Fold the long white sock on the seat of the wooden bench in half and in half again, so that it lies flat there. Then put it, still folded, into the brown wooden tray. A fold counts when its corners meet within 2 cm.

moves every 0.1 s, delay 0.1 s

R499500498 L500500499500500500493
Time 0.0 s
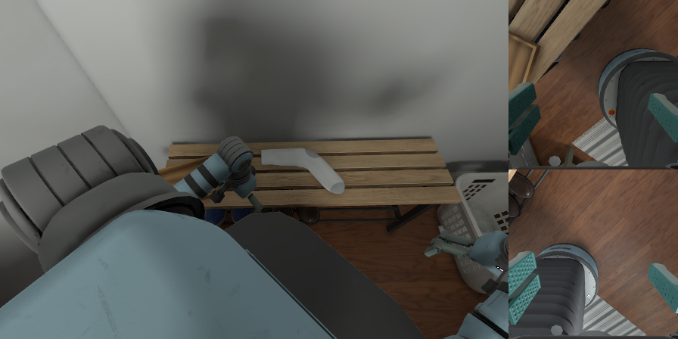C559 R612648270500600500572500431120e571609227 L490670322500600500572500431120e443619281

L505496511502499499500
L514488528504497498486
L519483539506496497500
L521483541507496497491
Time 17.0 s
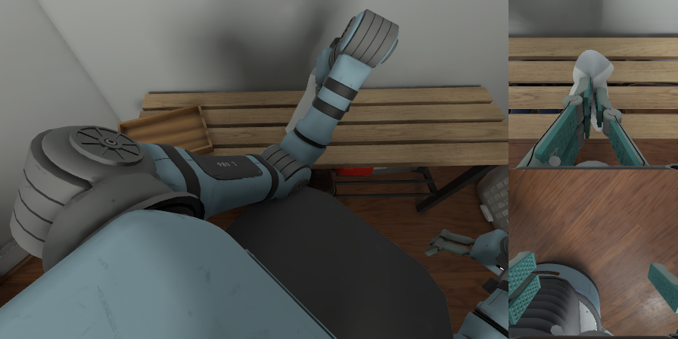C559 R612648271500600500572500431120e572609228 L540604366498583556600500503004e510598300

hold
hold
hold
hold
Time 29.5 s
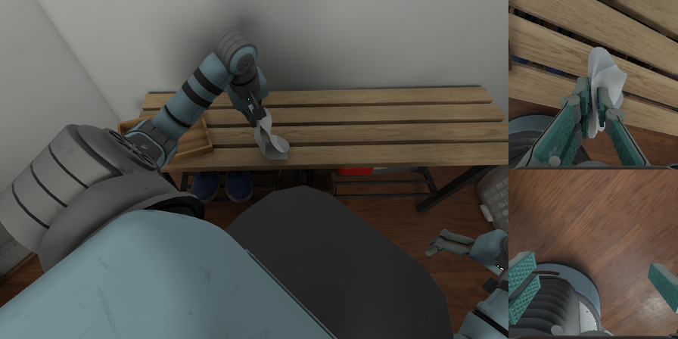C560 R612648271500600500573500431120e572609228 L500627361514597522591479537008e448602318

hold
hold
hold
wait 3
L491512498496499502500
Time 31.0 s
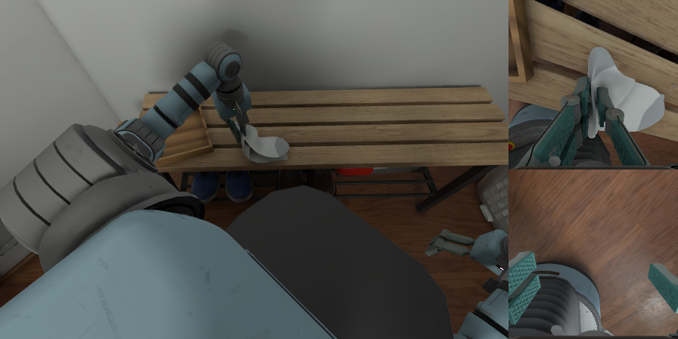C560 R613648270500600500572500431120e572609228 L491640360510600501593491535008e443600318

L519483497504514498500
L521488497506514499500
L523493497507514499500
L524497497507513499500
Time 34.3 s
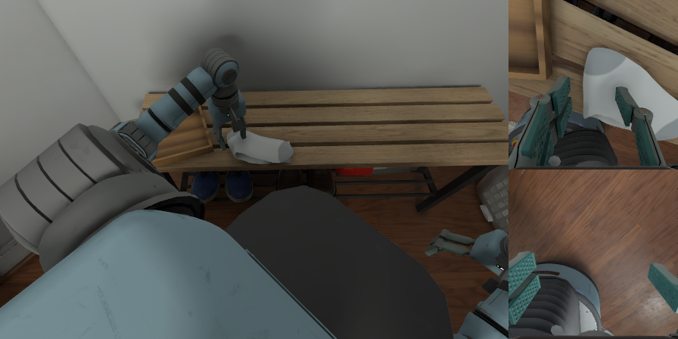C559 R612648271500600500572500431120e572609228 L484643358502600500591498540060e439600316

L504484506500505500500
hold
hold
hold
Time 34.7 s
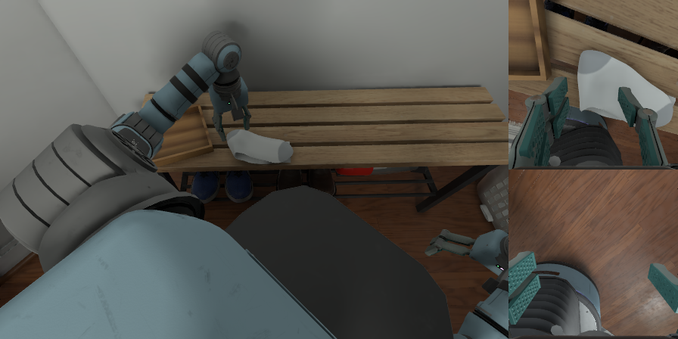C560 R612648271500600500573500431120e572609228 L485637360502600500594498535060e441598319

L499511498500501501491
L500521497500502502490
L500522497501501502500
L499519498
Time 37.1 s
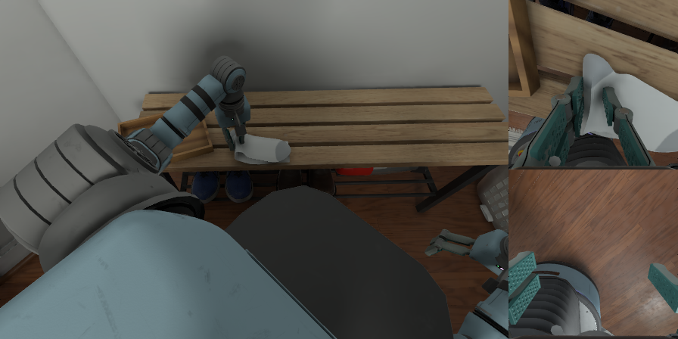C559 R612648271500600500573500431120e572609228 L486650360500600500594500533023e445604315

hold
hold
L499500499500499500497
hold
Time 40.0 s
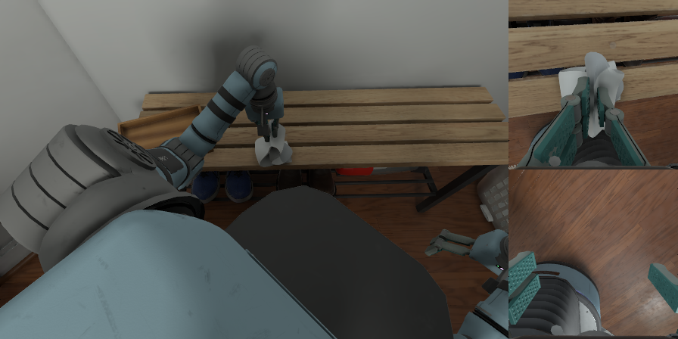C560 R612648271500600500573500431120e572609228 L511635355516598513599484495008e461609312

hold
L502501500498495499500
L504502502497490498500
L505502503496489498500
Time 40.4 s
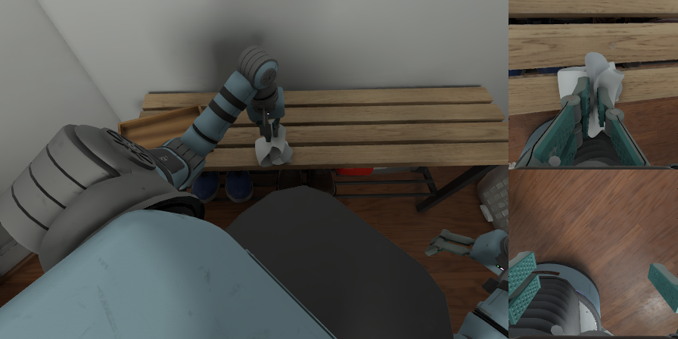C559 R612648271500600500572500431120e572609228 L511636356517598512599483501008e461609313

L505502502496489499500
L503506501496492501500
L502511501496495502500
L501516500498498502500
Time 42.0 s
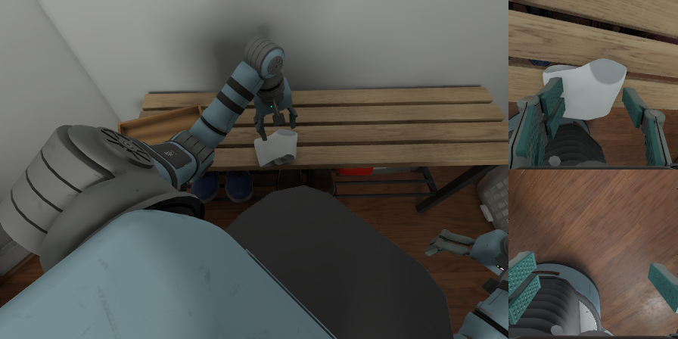C559 R612648271500600500572500431120e572609228 L514633358519598509596480520070e466607315

L493499499
hold
L499500499
L500501499500500500520
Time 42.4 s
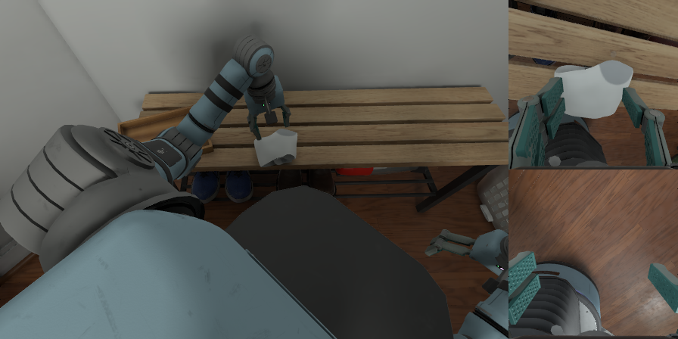C559 R612648271500600500572500431120e572609228 L511632358520598508595479521070e459606317

L503507497499501501500
L507513494497502502539
L509515492497503503500
L509515493498503504540
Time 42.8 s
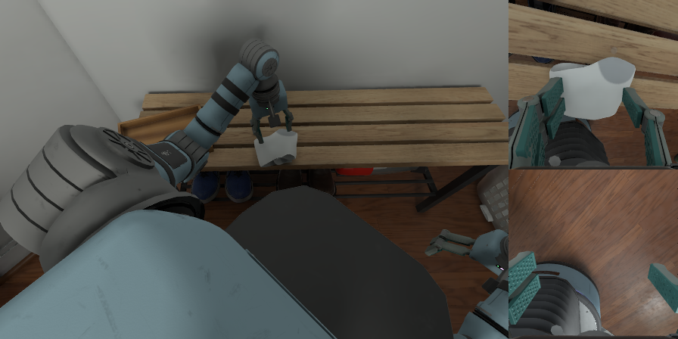C560 R612648271500600500573500431120e572609228 L513636357518598504596482520070e463607315

L508516494499503504540
L506517495499502505540
L503518497499501504534
L501519498500500503511
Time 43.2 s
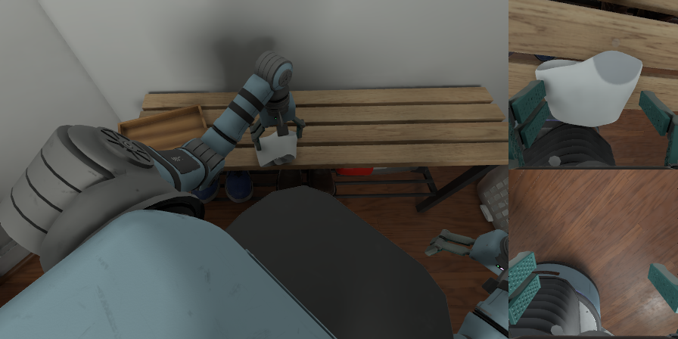C559 R612648271500600500572500431120e572609228 L517644355511599501598489517114e471609312

L501518499
L501516499501500500488
L502513499501500499500
L502511500501499498479
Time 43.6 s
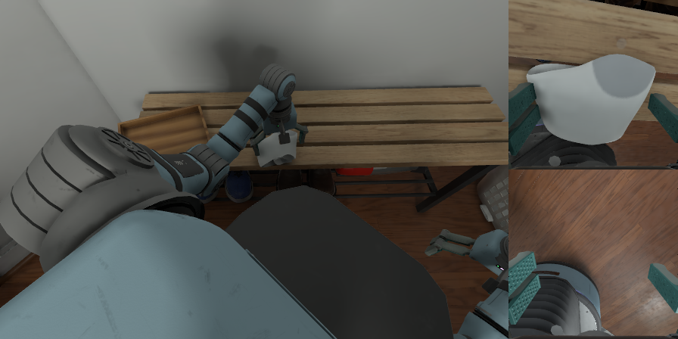C559 R612648271500600500572500431120e572609228 L517651355509600500598491516118e473610310

L499505499
L497502498501500498490
L496502498
L495500498500500497490
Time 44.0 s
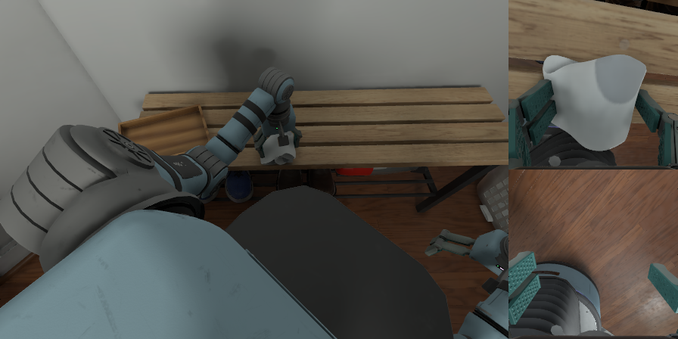C559 R612648271500600500572500431120e572609228 L517652355510600502598490516092e472611309

L495501498500500497490
L495501498500500497490
L494501498500500498490
L494501498500500498490
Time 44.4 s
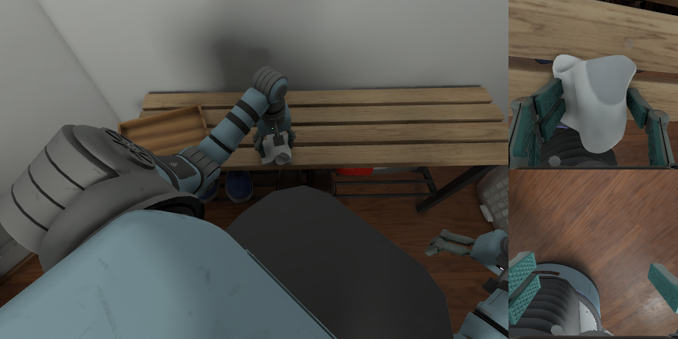C559 R612648271500600500572500431120e572609228 L515651355512599502598488516073e469611309

L494501498500500497490
L495501498
L497502499500500498497
L499502499500500499514
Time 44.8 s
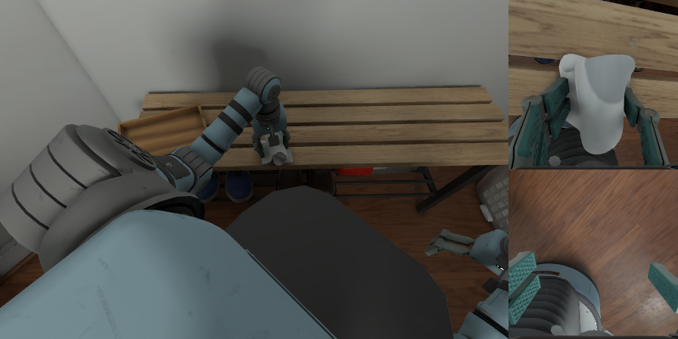C559 R612648271500600500573500431120e572609228 L513651354515599502598485516061e464611309

L503503500
L506504501500500499531
L508503501500500498500
L508502500500499497520
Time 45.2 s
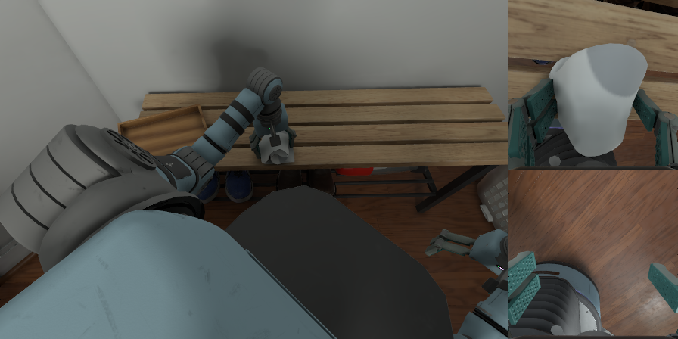C560 R612648271500600500573500431120e572609228 L514652354515599502598485516093e465611309

L508502500501499496500
L507501500501500496500
L503493500501500496500
L500484500501500497500
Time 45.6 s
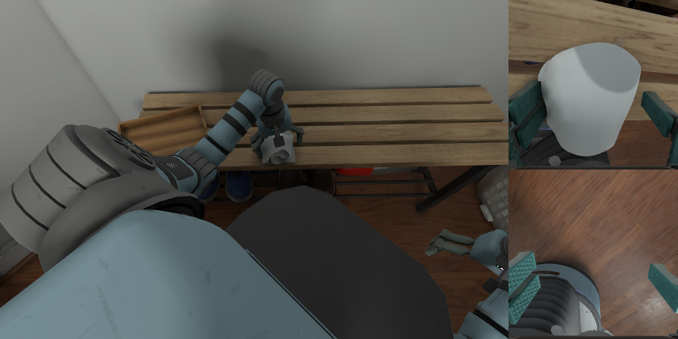C560 R612648271500600500573500431120e572609228 L518652355520598502597480517109e467612309

L498480499500500497500
L496480499499500497488
L493479501499499498500
L491477503498498500473
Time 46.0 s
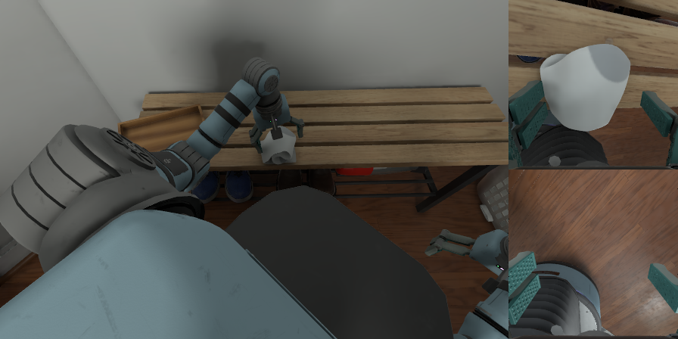C559 R612648271500600500572500431120e572609228 L517643355524597503595476517103e463610311

L489476505497497501500
L487478505497496502500
L491487503
hold
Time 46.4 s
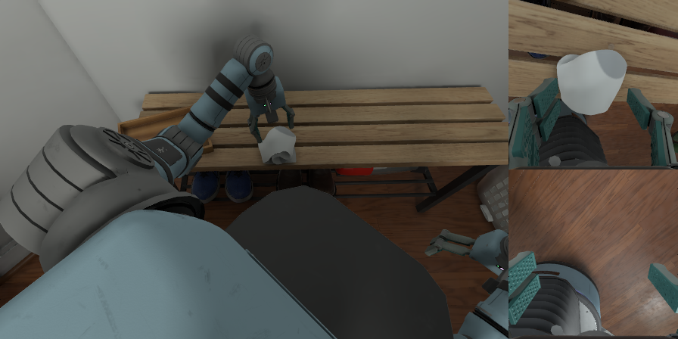C559 R612648271500600500572500431120e572609228 L512633357523597501595478522081e460605317

L499499499
hold
L500500499500501500497
L503503498502505501500
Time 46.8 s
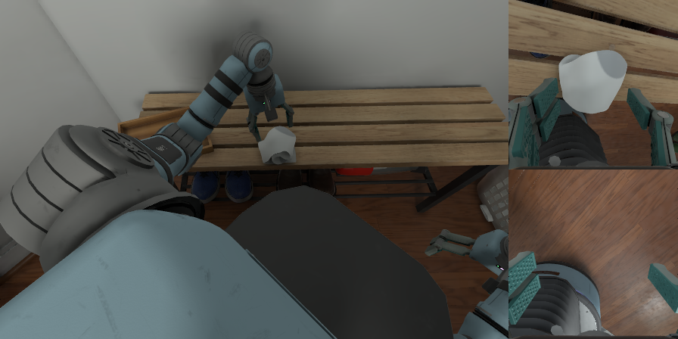C559 R612648271500600500572500431120e572609228 L512633357523597501595478522081e460604318

L507505496504509501494
L509505495505510501500
L509505495506510502497
L509505495507510503500
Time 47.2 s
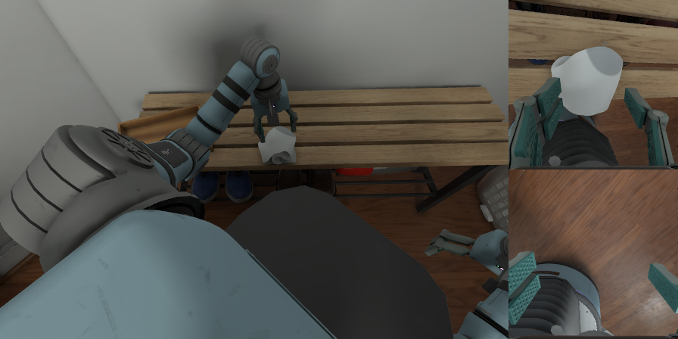C559 R612648271500600500572500431120e572609228 L516635356521598503597479508072e464606316

L508506496507510503500
L506509496505507504500
L504513497503504506500
L501516499502502506500
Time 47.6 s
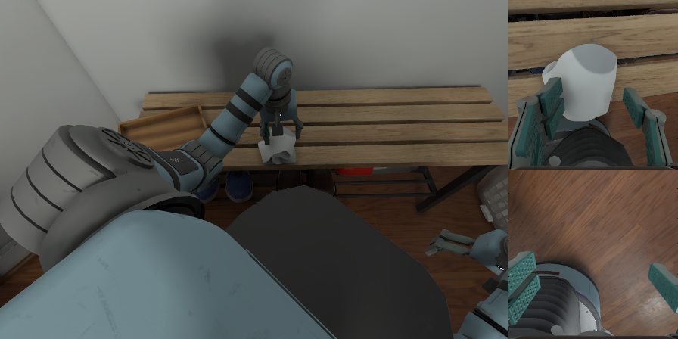C559 R612648271500600500572500431120e572609228 L519638355516598509599485494071e470609311

L499517499501500504485
L498511499500500503500
L499501499500500503472
hold
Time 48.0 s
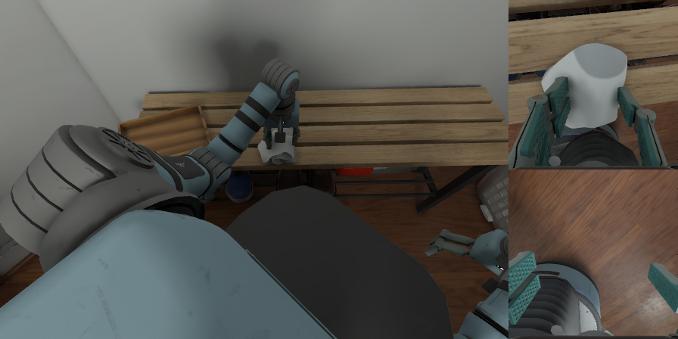C560 R612648271500600500573500431120e572609228 L519644355510599509599491493051e474611308

L500499499501499501490
L500499499501499501490
L500500499500500500490
L499501499500500500490
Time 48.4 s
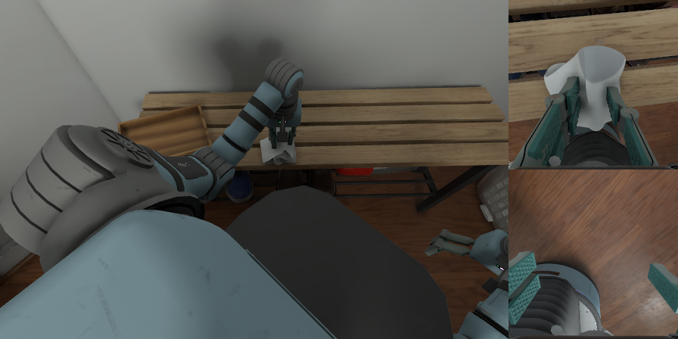C559 R612648271500600500572500431120e572609228 L519643355508599510600493493030e476611308

L499500499500500500490
L499500499499500499490
L499501499499500499492
L499500499499500499493
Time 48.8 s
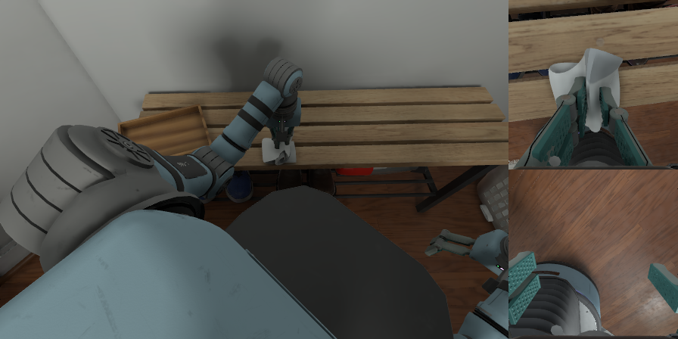C559 R612648271500600500572500431120e572609228 L519643355508599509599492493014e476611309

L498497499500500498494
L492490500502496496494
L486483500503492494494
L483480501504491493500
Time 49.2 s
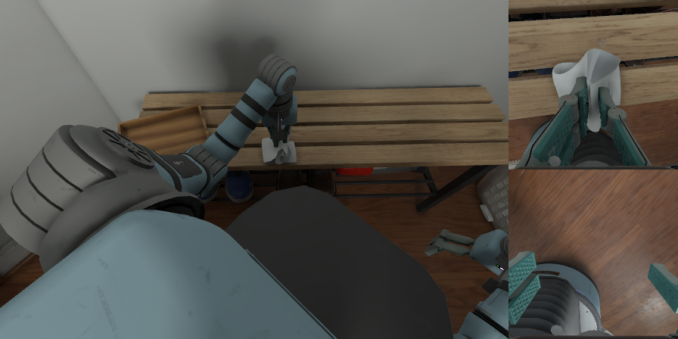C560 R612648271500600500573500431120e572609228 L517640355512599511599488497011e472611309

L483482501504490493500
L482483501504489495500
L481484502504489496500
L481484503505488497500
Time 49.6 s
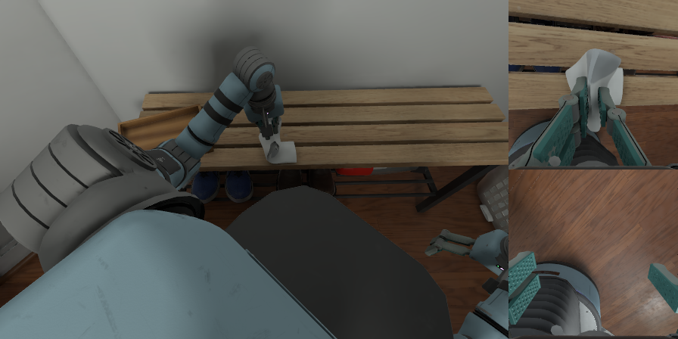C559 R612648271500600500572500431120e572609228 L510632356519596520597479510011e459609312

L481486503504488497500
L487492502502492498500
hold
hold
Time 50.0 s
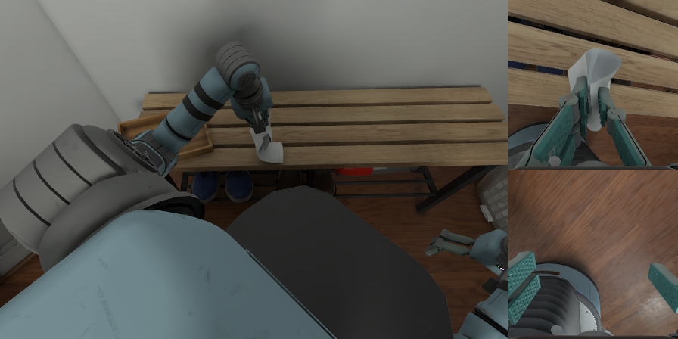C559 R612648271500600500572500431120e572609228 L504627357519594527595475521011e448605314

hold
L499499499
hold
hold
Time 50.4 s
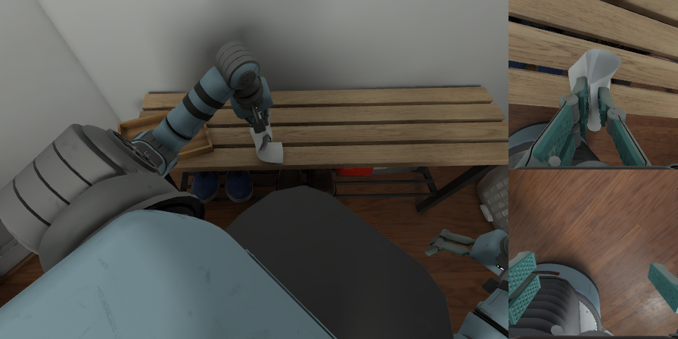C559 R612648271500600500572500431120e572609228 L504627357519594527595475521011e448605314

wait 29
L509491502506501499500
L520482505512503498500
L525479505515503499500
L525480505515503499500
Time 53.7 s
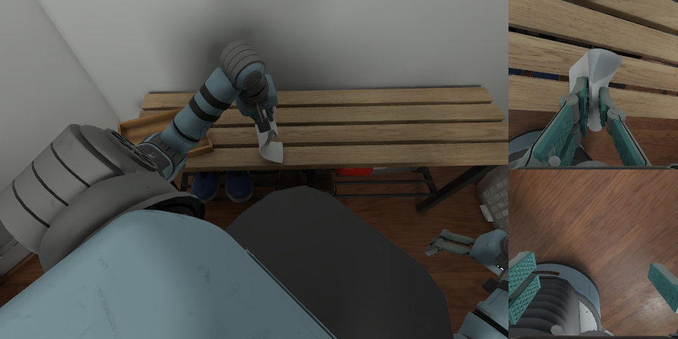C560 R612648271500600500572500431120e572609228 L508623358520592534595473517011e454607313

L525480506515503500500
L526482507514503501500
L527487508509503504500
L529491509503503507500
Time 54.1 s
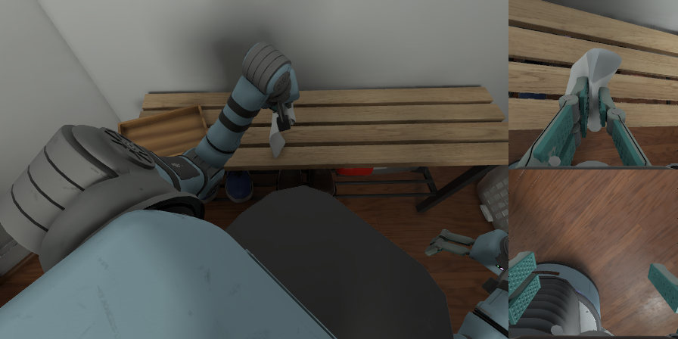C560 R612648271500600500572500431120e572609228 L519615361522583551595471507011e473612308

L530495509500503507500
L526500509498503506500
L505511506494501504500
L481522502491499501500
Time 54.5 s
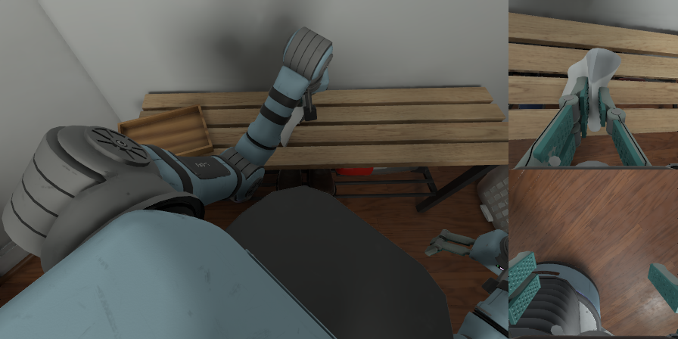C559 R612648271500600500572500431120e571609228 L531613366515586550598481504011e492607306

L469529500488497500500
L467530500486496500500
L468530500486495501500
L467529500486494502500
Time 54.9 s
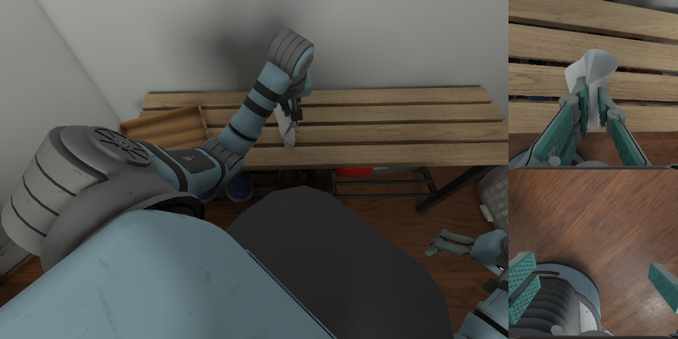C560 R612648271500600500572500431120e572609228 L522624367512593535598483510010e479607312

L468527500487494502500
L469527500488494502500
L470525500489495502500
L472523500491495501500
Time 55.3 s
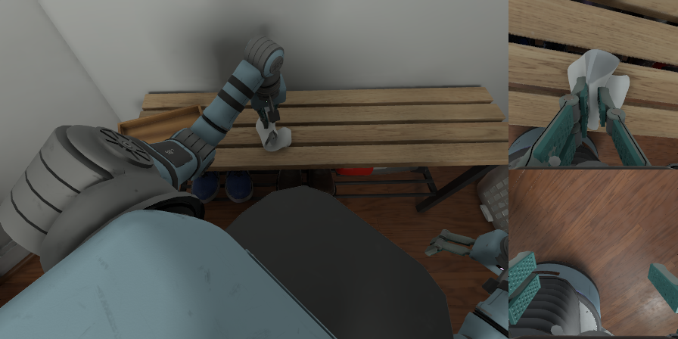C560 R612648271500600500573500431120e572609228 L508637367508598517597489521010e465606316

L472522499492494501500
L474519499493495501513
L480512498
L485506497499499501535
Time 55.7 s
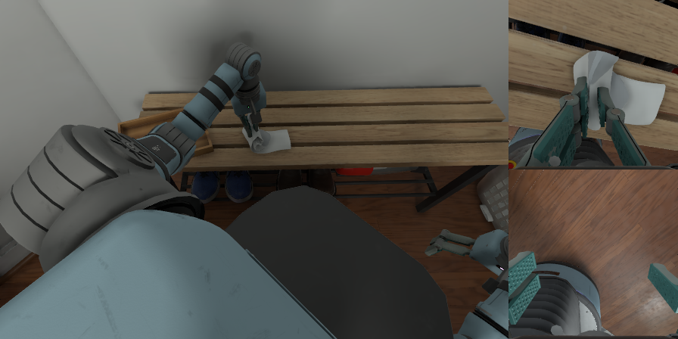C559 R612648271500600500573500431120e572609228 L496646367506600504595493529011e455604318

L489502496
L490499496
L494491497500500500500
L498482498500500499505
